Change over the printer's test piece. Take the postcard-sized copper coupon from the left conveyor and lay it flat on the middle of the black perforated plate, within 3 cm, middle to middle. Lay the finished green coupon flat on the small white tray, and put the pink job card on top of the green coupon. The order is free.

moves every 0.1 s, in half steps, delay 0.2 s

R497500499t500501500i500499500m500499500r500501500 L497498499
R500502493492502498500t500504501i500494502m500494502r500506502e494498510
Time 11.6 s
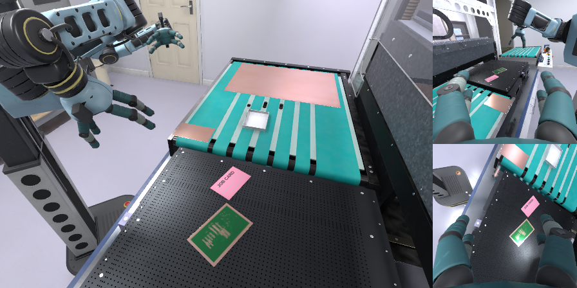C540 R449573350525590536595469511112t519434631i519566631m481566631r481434631e442529405 L448571497519507402402512482112t519566631i519434631m481434631r481566631e366591534

R506506483480506498500t500516504i500475505m500475505r500525505e486494524
R510508473469510495500t500506502i500490503m500490503r500510503e488508535
R512510470462512494500t500517503i500473503m500473503r500527503e493528539
R516514460454512492500t500500499i500500499m500500499r500500499e499548542
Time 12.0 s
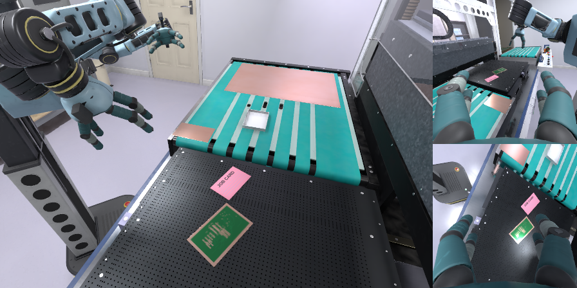C540 R450574348526592531594469512094t519443634i519554635m481554635r481446635e441529406 L448571496519507402402511482112t519566631i519434631m481434631r481566631e366591534

R524520449447512492500t500512501i500482500m500482500r500518500
R535528429437512491500t500488496i500519495m500519495r500481495
R547536410426512492500
R559540394420508493500
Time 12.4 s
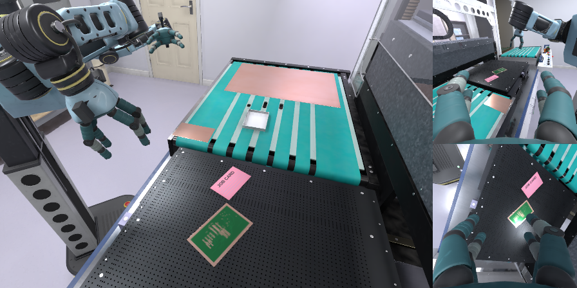C540 R453576341531595506594469513073t519452635i519541636m481541636r481459636e441534412 L448571497519507402402511482112t519566631i519434631m481434631r481566631e366591534

R567544385416502498500
R576544380413496502500
R583544380411490506500
R587542387408484509500
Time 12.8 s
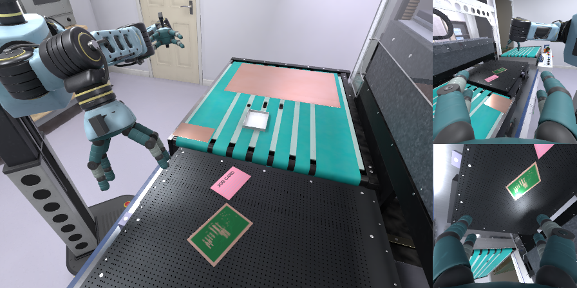C540 R462583324533588467594473522106t519439631i519561631m481561631r481439631e442548416 L448571497519507402402511482112t519566631i519434631m481434631r481566631e366591534

R587538399406480513500
R584532414404476519500
R581528428404474521500
R575524442405472523500
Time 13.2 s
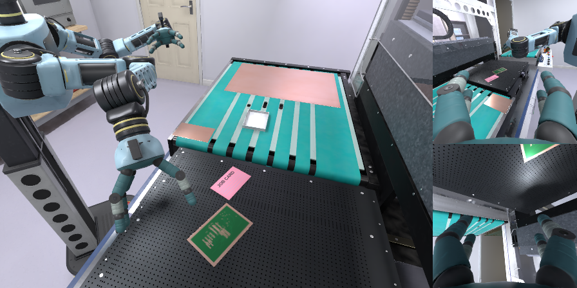C540 R476588306533566432592493538107t519439631i519561631m481561631r481439631e442568416 L448571497519507402402511482112t519566631i519434631m481434631r481566631e366591534

R571520454406470525500
R563516466407468526500
R559512475408468528500
R555510484409468530500
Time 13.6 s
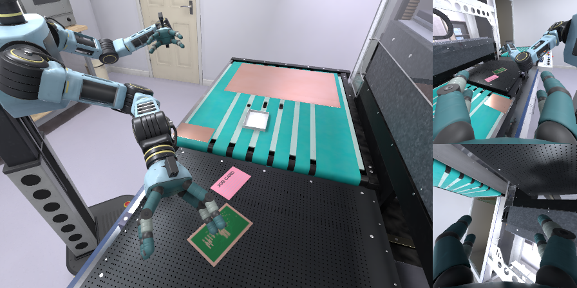C540 R489591297538531413585526546107t519439631i519561631m481561631r481439631e436590412 L448571497519507402402511482112t519566631i519434631m481434631r481566631e366591534

R552508490409470530500
R548508495408470533500 L497500499
R547506501408468533500
R545504506409468534500
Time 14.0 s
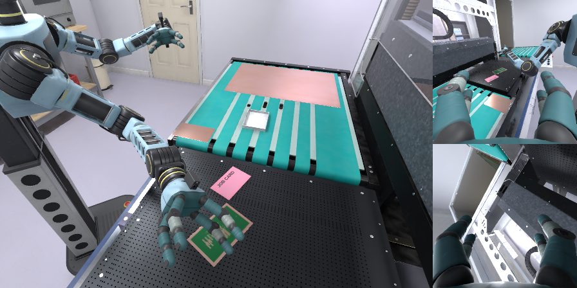C540 R498591294549495413571559537107t519439631i519561631m481561631r481439631e426606403 L448571497519507402402511482112t519566631i519434631m481434631r481566631e366591534

R541502511409468534500
R540502516412468535500
R537500520412468535500
R534500527410468536500
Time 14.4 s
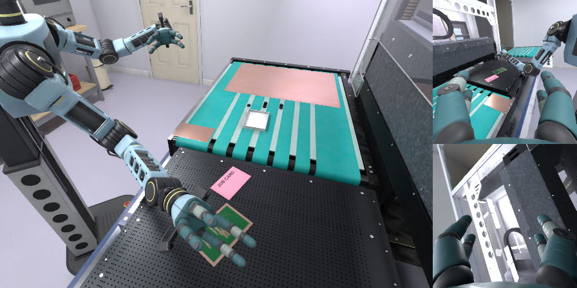C540 R505591295565467432555583512107t519439631i519561631m481561631r481439631e421614393 L448571496519507402402511482112t519566631i519434631m481434631r481566631e366591534

R531500530410468536500
R530500536410468536500
R526502541411468538500
R523504547411466538500
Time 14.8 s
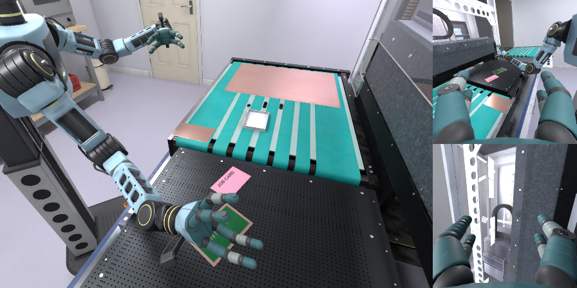C540 R511591300581455463539589478107t519439631i519561631m481561631r481439631e416618379 L448571496519507402402511482112t519566631i519434631m481434631r481566631e366591534

R517508553411466538500e456496401
R509516559411464538500
R502524563414464539500
R492538565414462539500
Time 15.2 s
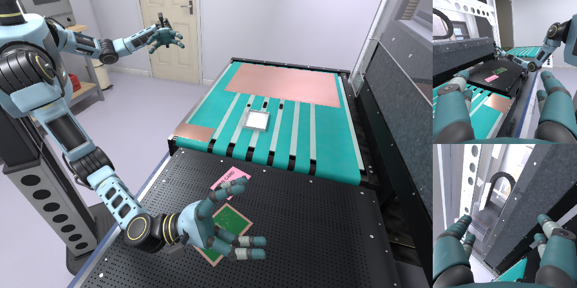C540 R516592308593463498530577444107t519439631i519561631m481561631r481439631e411618365 L448571496519507402402511482112t519566631i519434631m481434631r481566631e366591534

R482550564415460540500
R473564557416458539500
R465572548417456541500
R461578536420452542500
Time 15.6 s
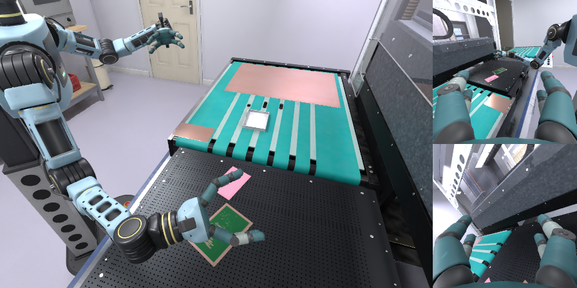C540 R515598319595488528530551420107t519439631i519561631m481561631r481439631e404617352 L448571496519507402402511482112t519566631i519434631m481434631r481566631e366591534

R459578526422450545500
R463576517425448546500
R467570507428446547500
R472564504432448546500
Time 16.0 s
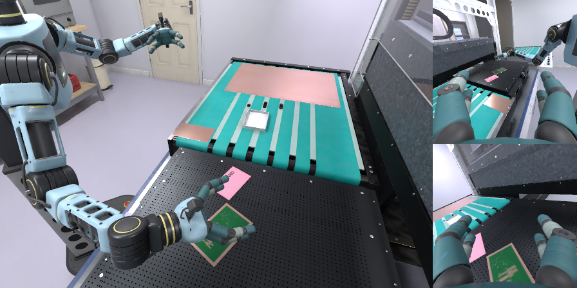C540 R509611325585524548543523413107t519439631i519561631m481561631r481439631e399611340 L448571496519507402402511482112t519566631i519434631m481434631r481566631e366591534

R477556500436450544500
R479552500444458539500
R481552499454464532500
R483552498467476524500
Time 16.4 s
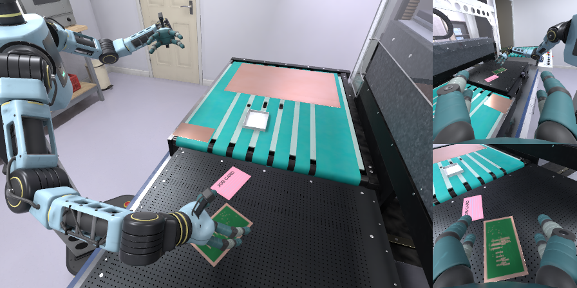C540 R505622326561560553563505422107t519439631i519561631m481561631r481439631e402601330 L448571496519507402402511482112t519566631i519434631m481434631r481566631e366591534

R485550497
R487544498492494507500
R490538499
R494528501
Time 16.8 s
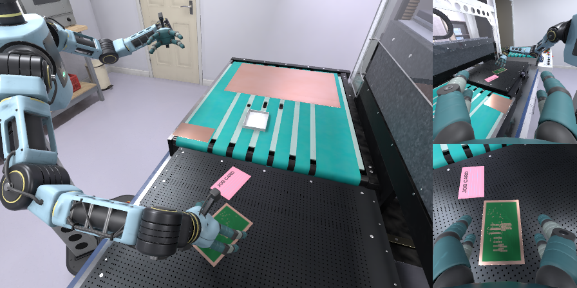C540 R503631325546575548572500431107t519439631i519561631m481561631r481439631e406595327 L448571496519507402402511482112t519566631i519434631m481434631r481566631e366591534

hold
hold
hold
hold
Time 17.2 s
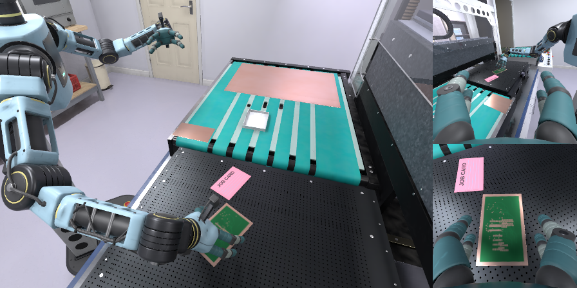C540 R502636325545575548573500431107t519439631i519561631m481561631r481439631e406596327 L448571496519507402402511482112t519566631i519434631m481434631r481566631e366591534

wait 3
R496496500
hold
hold
R496496500
hold
hold
R497498502
R497506506
R496514509
R496518509
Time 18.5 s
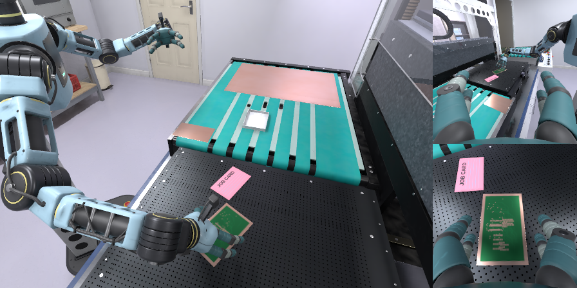C540 R502636325545575548573500431107t519439631i519561631m481561631r481439631e405596327 L448571496519507402402511482112t519566631i519434631m481434631r481566631e366591534

R497520506
R498518504
R497516502e502498499
R497510502499498498500
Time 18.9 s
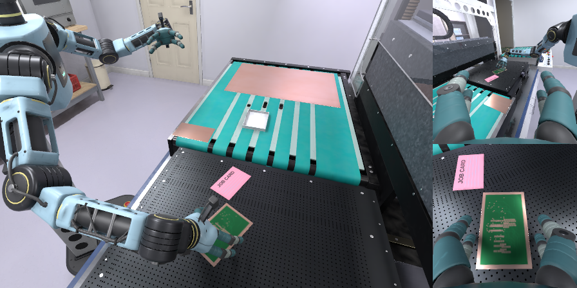C540 R501639326545575548573500431107t519439631i519561631m481561631r481439631e405597328 L448571496519507402402511482112t519566631i519434631m481434631r481566631e366591534

hold
hold
hold
hold
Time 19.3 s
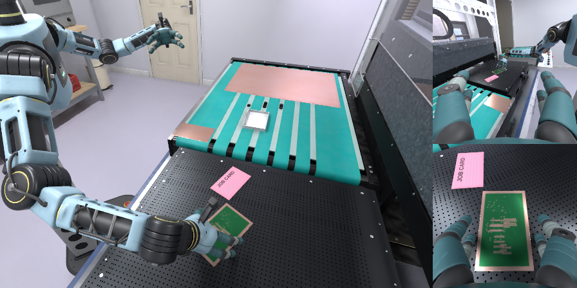C540 R501640327545575548573500432107t519439631i519561631m481562631r481439631e405597328 L448571497519507402402512482112t519566631i519434631m481434631r481566631e366591534

R498502501t500512500i500488500m500488500r500512500
hold
Rt500512500i500489500m500487500r500513500
Rt500512500i500489500m500487501r500513501
R497502499500500500500t500512500i500489500m500487501r500514501
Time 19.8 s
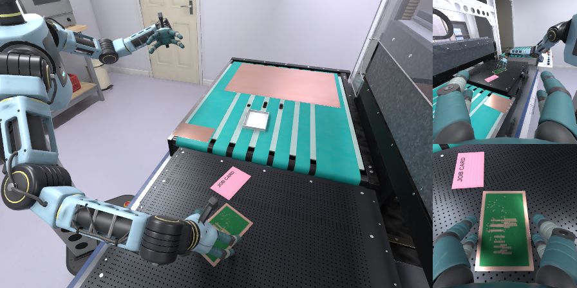C540 R501640327545575548573500432087t519449631i519552631m481555631r481444631e405596328 L448571496519507402402512482112t519566631i519434631m481434631r481566631e366591534

Rt500505500i500490500m500487501r500514501
Rt500504500i500496500m500489500r500512500
Ri500496500m500495500r500505500
Rt500504500i500495500m500495500r500506500
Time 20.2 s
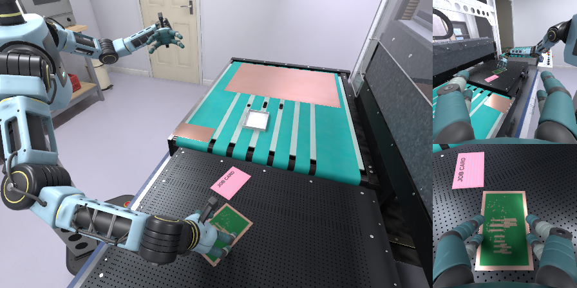C540 R501639327545575548573500432065t519460631i519541631m481545631r481454631e405596328 L448571497519507402402512482112t519566631i519434631m481434631r481566631e366591534

Rt500513498i500479497m500478498r500522499
R498504501t500523495i500465490m500462493r500539493
Rt500522495i500467490m500459492r500542492
Rt500489502i500515502m500492500r500509500
Rm500491500r500511500
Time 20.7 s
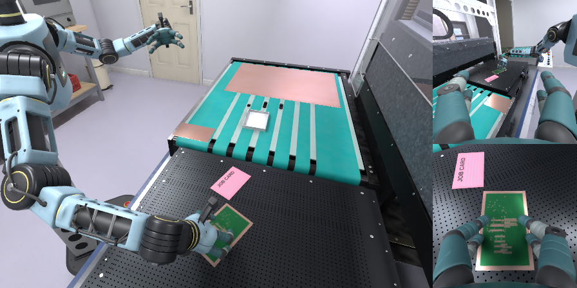C540 R501639327545575548573500432034t519473629i519523629m481545631r481454631e405596328 L448571497519507402402512482112t519566631i519434631m481434631r481566631e366591534

Rt500481503m500489500r500512500
Rm500488500r500514500
Rm500486500r500516500
Rm500485500r500517500
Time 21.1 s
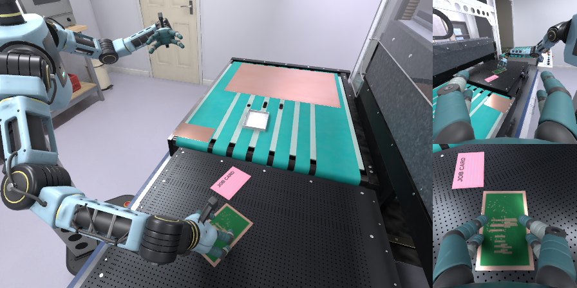C540 R501639327545575548573500432053t519464631i519533631m481545631r481454631e405596328 L448571497519507402402512482112t519566631i519434631m481434631r481566631e366591534

R498502501m500484499r500519499
R498498501502500499500m500482499r500520499
R499490503502500496500m500481499r500522499
R499484505506500494500m500480499r500523499
R499480510508500491500m500478498r500524498
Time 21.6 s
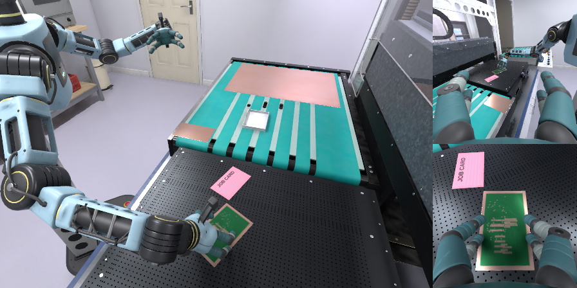C540 R501639327545575548573500432060t519462631i519538631m481545631r481454631e405596328 L448571496519507402402511482112t519566631i519434631m481434631r481566631e366591534

R499476514515500486500m500477498r500526498
R500474521519500482500m500475497r500527497
R502472531524500477500m500474497r500528497
R507470547526500473500m500472497r500530497
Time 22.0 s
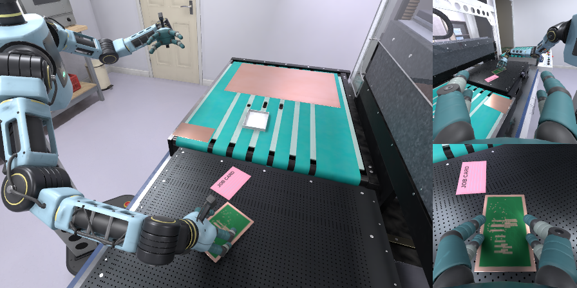C540 R502637328548570552573500432060t519462631i519538631m481546631r481454631e404598328 L448571496519507402402511482112t519566631i519434631m481434631r481566631e366591534

R516466576525500476500m500471496r500531496
R526464605521500481500m500470496r500532496
R535464628m500468495r500533495
R539468639m500467495r500535495
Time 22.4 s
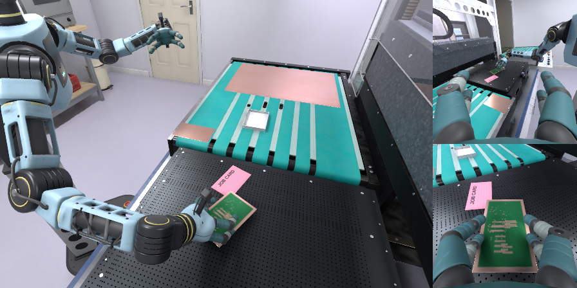C540 R504632336556556560573500432060t519462631i519538631m481546631r481455631e402603332 L448571496519507402402511482112t519566631i519434631m481434631r481566631e366591534

R539472644502500496500m500466494r500536494
R539476646m500465493r500537493
R540480648m500463493r500538493
R540484648m500462492r500539492
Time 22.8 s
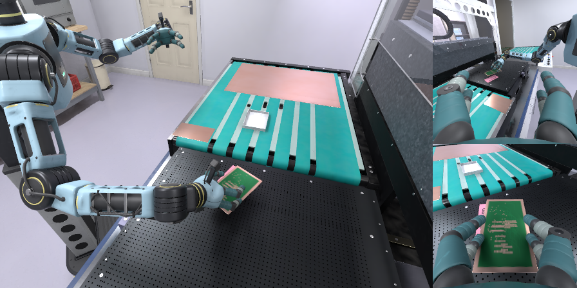C540 R510628357558552562573500432060t519462631i519538631m481546631r481455631e402607336 L448571496519507402402511482112t519566631i519434631m481434631r481566631e366591534

R540486648m500461492r500541492
R540488648502502499500m500460491r500542491
R540490648502506499500m500459491r500543490
R541492650502508499500m500458490r500544489
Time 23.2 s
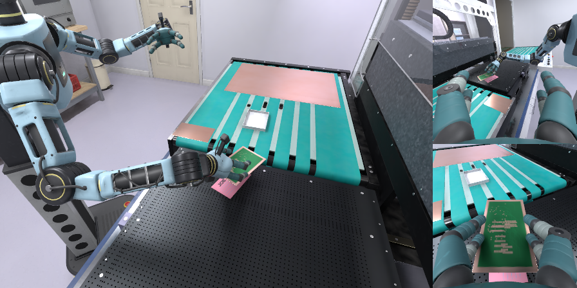C540 R517626380559552562573500432060t519462631i519538631m481546631r481455631e408609342 L448571496519507402402511482112t519566631i519434631m481434631r481566631e366591534

R541494650499510498500m500457490r500545489
R541498647499512498500m500456490
R541500647499514498500r500546489
R540502648499516498500m500455489r500547488
